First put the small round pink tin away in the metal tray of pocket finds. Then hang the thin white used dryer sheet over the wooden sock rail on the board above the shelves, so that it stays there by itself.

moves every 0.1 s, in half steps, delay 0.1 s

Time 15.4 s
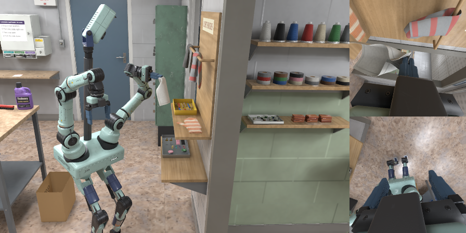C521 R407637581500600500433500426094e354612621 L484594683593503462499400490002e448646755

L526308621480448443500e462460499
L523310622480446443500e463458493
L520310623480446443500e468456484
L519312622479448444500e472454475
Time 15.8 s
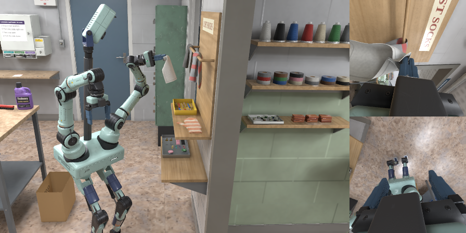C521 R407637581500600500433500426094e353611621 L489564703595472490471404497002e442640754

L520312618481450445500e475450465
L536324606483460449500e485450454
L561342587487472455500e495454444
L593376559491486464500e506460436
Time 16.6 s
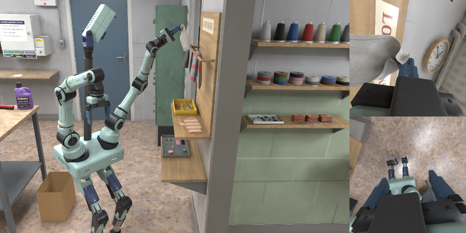C521 R407636581500600500433500426094e353612621 L520525726578440517439421499002e442627735

L591534502502500505500
L569574501501500516500
L543610499499500524500
L518630500498498530500e506554589
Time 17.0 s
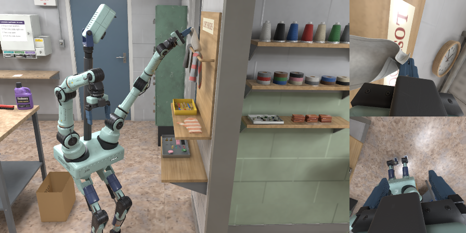C521 R407637581500600500433500426094e353611621 L531535726582445517445417499002e445629736

L494634499500498531500e498558591
L476630499500496531500e490556585
L462622499500496527500e485552578
L458614499498496521500e483548568
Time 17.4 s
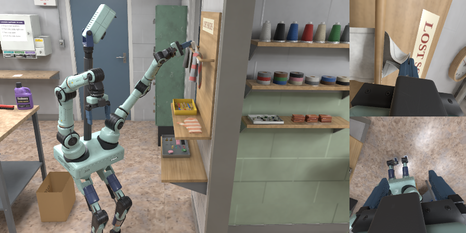C521 R407636581500600500433500426094e353611621 L528559726590461518461408498002e444638750

L465608498e487550561
L477600497e491552554
L486590497500500504500e495550545
L495574497
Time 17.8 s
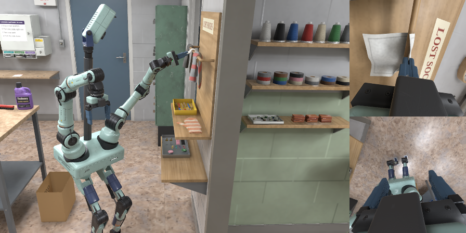C521 R407637581500600500433500426094e353611621 L524573726592465519464407498002e443647760

L498546499
hold
L500508500
hold
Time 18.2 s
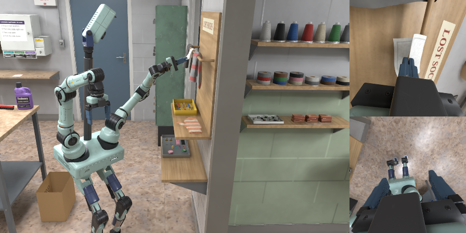C521 R407637581500600500433500426094e353611621 L523579726592466519465406498002e442650762

hold
hold
hold
hold
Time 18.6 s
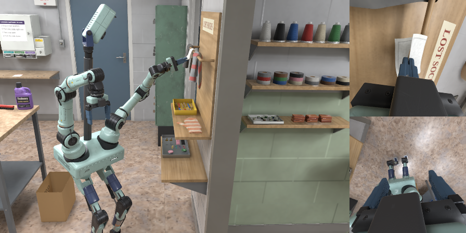C521 R407637581500600500433500426094e353611621 L523579726592466519465406498002e442650762

hold
hold
hold
hold
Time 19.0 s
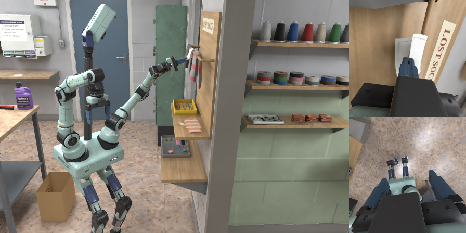C521 R407637581500600500433500426094e353611621 L523579726592466519465406498002e442650762

hold
hold
hold
hold
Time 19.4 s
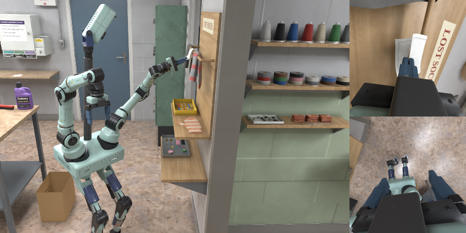C521 R407637581500600500433500426094e353611621 L523579726592466519465406498002e442650762

hold
hold
hold
L500500500500500500523
hold
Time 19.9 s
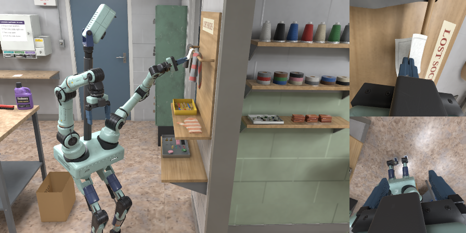C521 R407637581500600500433500426094e353611621 L523579726592466519465406498002e442650762

L498502499500500500540
L496504500500500500525
L489506499
L476510499
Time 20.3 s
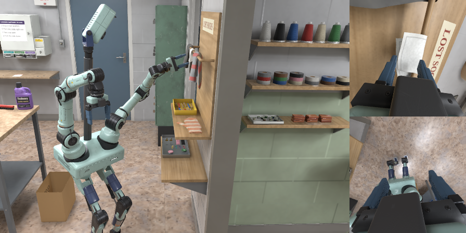C521 R407637581500600500433500426094e353611621 L523580725592466519465406498050e442650763

L459516497
L441522497499500502500
L425528498499500506500
L408532496499500511500e469510525
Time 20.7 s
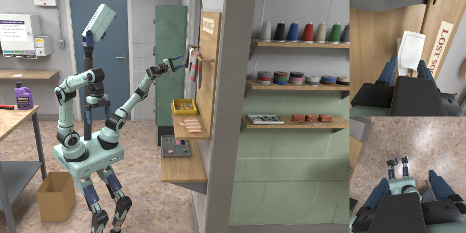C521 R407637581500600500433500426094e353611621 L514583725592466519466406499050e439652766

L397536495499500515500e469504520
L403532496499500515500e472500515
L420526498500498513500e477496511
L450516497
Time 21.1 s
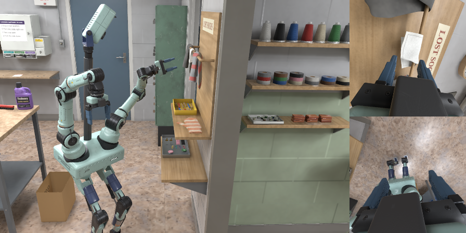C521 R407637581500600500433500426094e353611621 L499588724595473519473404499050e434653769

hold
L492504498501500503500
hold
hold
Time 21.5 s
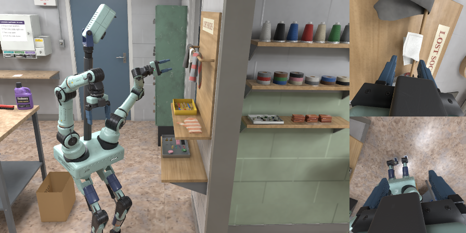C521 R407637581500600500433500426094e353611621 L496589724595476519475403499050e433652769

hold
hold
hold
hold
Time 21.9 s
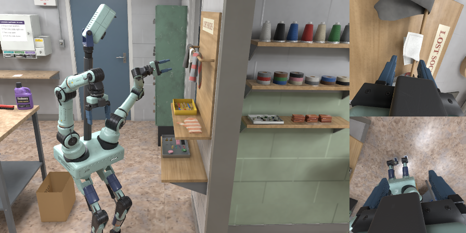C521 R407637581500600500433500426094e353611621 L496589724595476519475403499050e433652769

hold
hold
hold
hold
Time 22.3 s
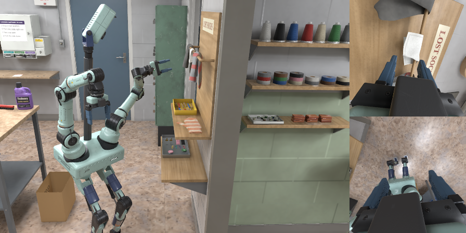C521 R407637581500600500433500426094e353611621 L496589724595476519475403499050e433652769

done
